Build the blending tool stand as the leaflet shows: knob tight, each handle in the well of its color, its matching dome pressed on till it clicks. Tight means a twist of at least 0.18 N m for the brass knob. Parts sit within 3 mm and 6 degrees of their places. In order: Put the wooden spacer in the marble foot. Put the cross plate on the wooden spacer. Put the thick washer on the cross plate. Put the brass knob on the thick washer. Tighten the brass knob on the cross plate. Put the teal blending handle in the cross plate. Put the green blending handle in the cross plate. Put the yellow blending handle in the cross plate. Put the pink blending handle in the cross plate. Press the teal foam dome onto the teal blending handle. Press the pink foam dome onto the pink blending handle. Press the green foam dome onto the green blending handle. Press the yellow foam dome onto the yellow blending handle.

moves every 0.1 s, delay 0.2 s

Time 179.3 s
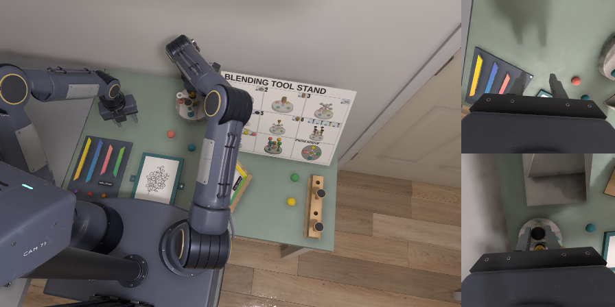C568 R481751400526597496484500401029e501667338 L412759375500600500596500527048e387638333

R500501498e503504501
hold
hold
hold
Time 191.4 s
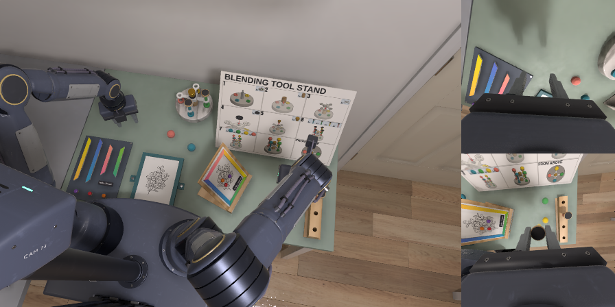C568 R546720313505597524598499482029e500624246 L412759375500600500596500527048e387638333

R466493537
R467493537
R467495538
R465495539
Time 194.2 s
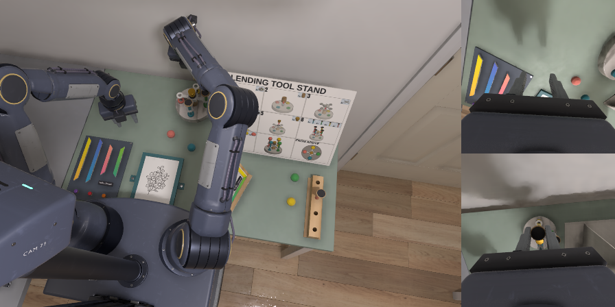C568 R471734416505597525598499482029e503660334 L412759375500600500596500527048e387638333

Re500502501
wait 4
R501499499
hold
hold
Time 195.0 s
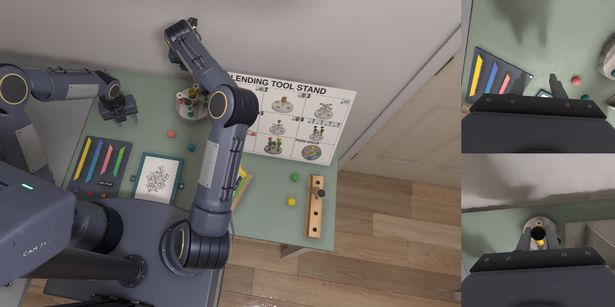C568 R471735417505597525598499482029e503661334 L412759375500600500596500527048e387638333

R500499498
hold
hold
hold
hold
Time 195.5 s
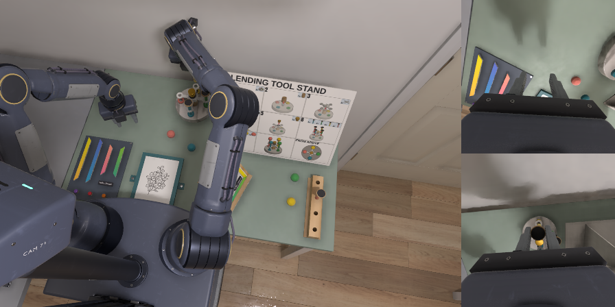C568 R471735416505597525598499482029e504661334 L412759375500600500596500527048e387638333

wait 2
R500500499
R500502499
R500505499
R500508499
R500509500
R500510500501500501500
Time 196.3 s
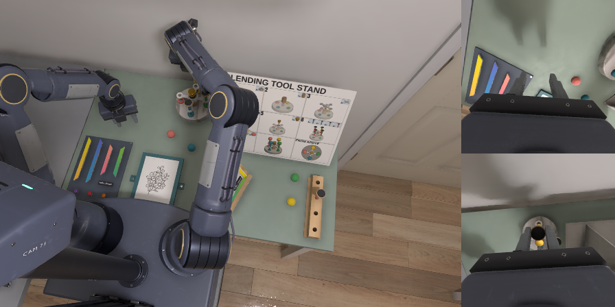C568 R471737416505597525598500482029e504661334 L412759375500600500596500527048e387638333

R500509499
R500508498
R500507499
R500507499
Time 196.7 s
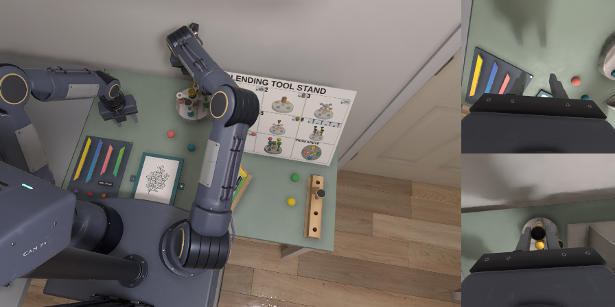C568 R471741417504597525598500482029e504662335 L412759375500600500596500527048e387638333

R500506499
R500506499
R500507499
R500509499
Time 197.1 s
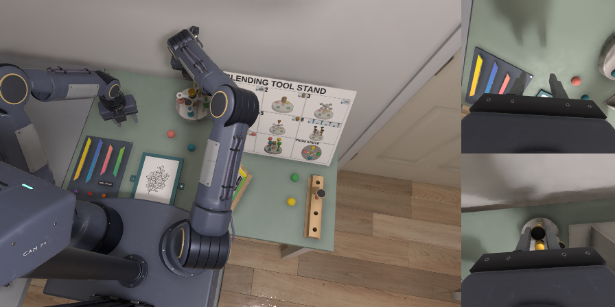C568 R471744417504597525598501482029e504664335 L412759375500600500596500527048e387638333

R500508498
R500507498
R500505499
R500503500
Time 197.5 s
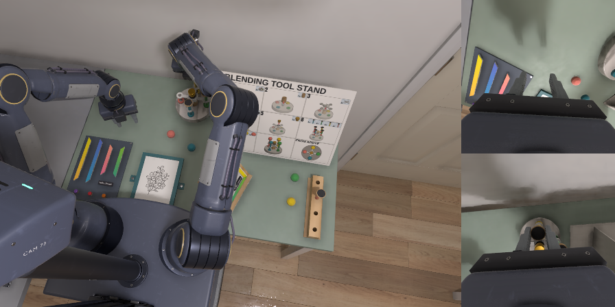C568 R471748416504597525598501482029e504665336 L412759375500600500596500527048e387638333

hold
R500500499
hold
hold
hold
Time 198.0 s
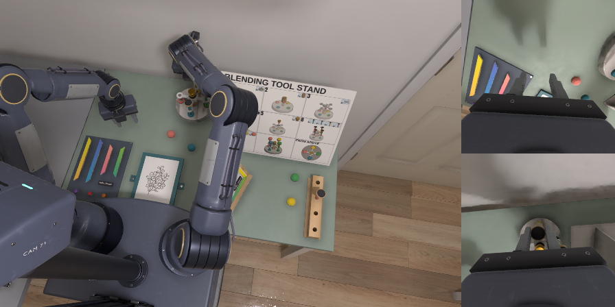C568 R471749417504597526598501482029e504666337 L412759375500600500596500527048e387638333

R500500499
R500502499499500500500
R501503499
R501504499
R500504499
R500504499
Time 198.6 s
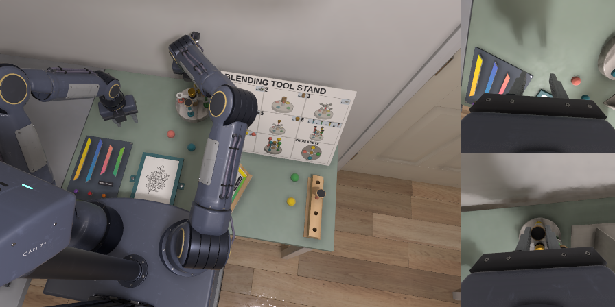C568 R471750417504597524598500482029e504667337 L412759375500600500596500527048e387638333

R500504499
R500504499
R501504499
hold
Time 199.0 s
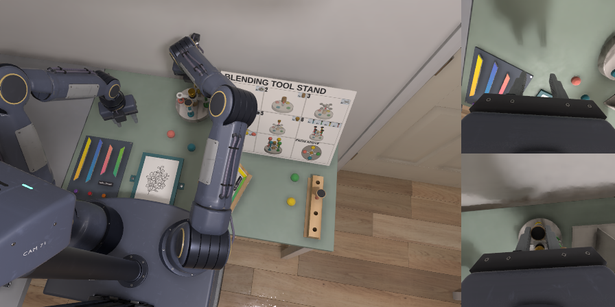C568 R471752417504597525598501482029e503667337 L412759375500600500596500527048e387638333

R500501499
hold
hold
R500501499500500500519
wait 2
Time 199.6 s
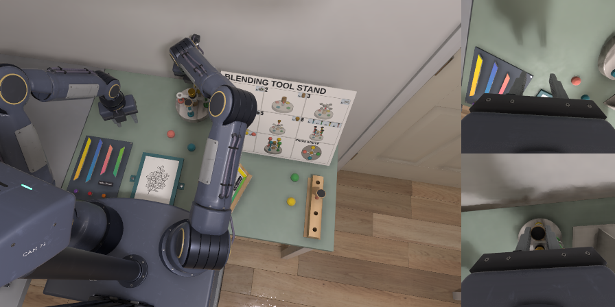C568 R471753417504597525598500482029e503668338 L412759375500600500596500527048e387638333

hold
hold
hold
R500498499
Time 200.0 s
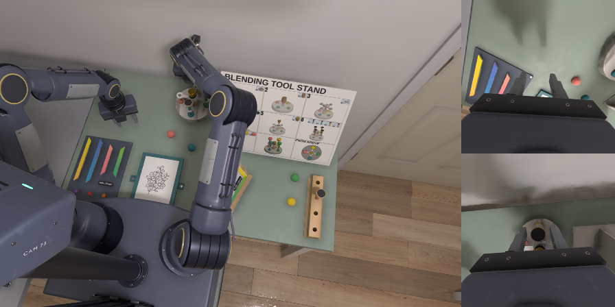C568 R471754417504597525598500482048e503668338 L412759375500600500596500527048e387638333

R500496499
R500493499
R500490499
R500487499
